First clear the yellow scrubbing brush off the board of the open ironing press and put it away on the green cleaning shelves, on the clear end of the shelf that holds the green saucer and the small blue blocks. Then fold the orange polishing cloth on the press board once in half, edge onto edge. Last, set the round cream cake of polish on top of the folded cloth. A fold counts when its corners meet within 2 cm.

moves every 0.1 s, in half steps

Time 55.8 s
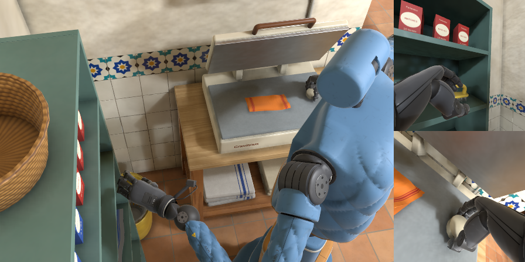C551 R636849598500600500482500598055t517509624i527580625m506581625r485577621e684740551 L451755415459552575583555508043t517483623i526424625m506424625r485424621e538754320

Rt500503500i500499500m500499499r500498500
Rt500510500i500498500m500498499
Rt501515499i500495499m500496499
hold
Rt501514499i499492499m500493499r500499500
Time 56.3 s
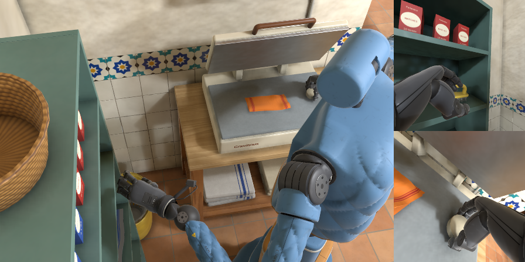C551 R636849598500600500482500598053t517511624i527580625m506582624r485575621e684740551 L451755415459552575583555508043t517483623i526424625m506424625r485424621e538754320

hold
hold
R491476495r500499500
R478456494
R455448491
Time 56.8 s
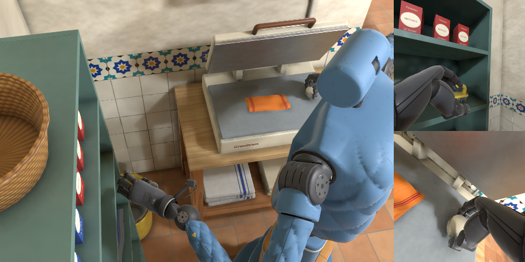C551 R633844598499600500482500598053t517511624i527580625m506581625r485574621e684736553 L451755415459552575583555508043t517483623i526424625m506424625r485424621e538754320

R434452486
R418468483
R410488481
R403498480
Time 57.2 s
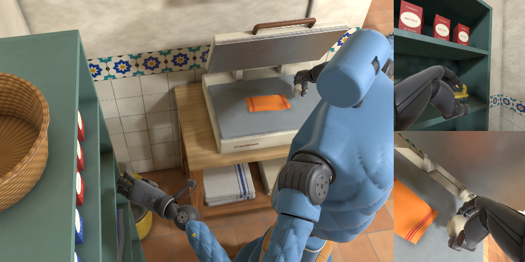C551 R616838594500600500483500598053t517511624i527580625m506581625r485574621e681742553 L451755415459552575583555508043t517483623i526424625m506424625r485424621e538754321

R403498480
R405496481
R405496481
R407500482
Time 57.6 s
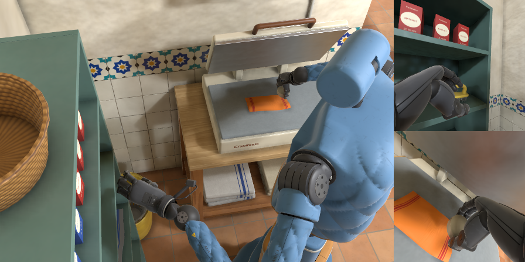C551 R595838591500600500482500598053t517511624i527580625m506581625r485574621e671758550 L451755415459552575583555508043t517483623i526424625m506424625r485424621e538754321

R416508482
R436524487
R461540492
R482540495e471522490
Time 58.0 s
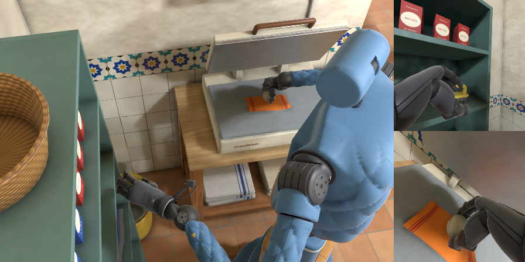C551 R580844588500600500482500598053t517511624i527580625m506581625r485574621e658769547 L450755415459552575583555508043t517483623i526424625m506424625r485424621e538754320

R495530497
R500514500
hold
hold
Rt501510499i500494499m500495499
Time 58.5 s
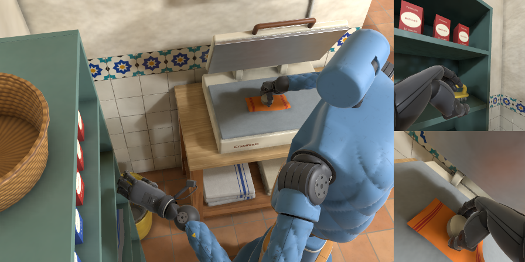C551 R579848588500600500482500598053t517511624i527580625m506581625r485574621e656771546 L451755415459552575583555508043t517483623i526424625m506424625r485424621e538754320

Rt500503500i500498500m500498500
Rt500499500i500501500m500501500r500501500
Rt500499500i500502500m500502500r500502500
Rt500499500i500502500m500502500r500503500
Rt500498500i500503500m500502500r500503500
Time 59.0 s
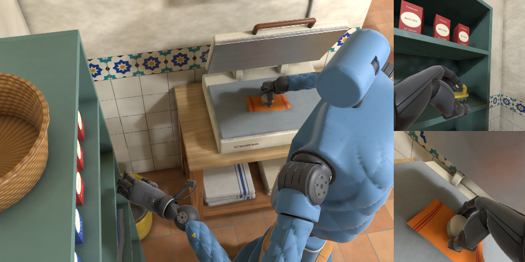C551 R580848588500600500482500598057t517509624i527582625m506583625r485576621e656771546 L451755415459552575583555508043t517483623i526424625m506424625r485424621e538754320

Rt500495500i501506500m500505500r499507500
Rt500491500i501510500m500510500r499516500
Rt500493500r499515500
hold
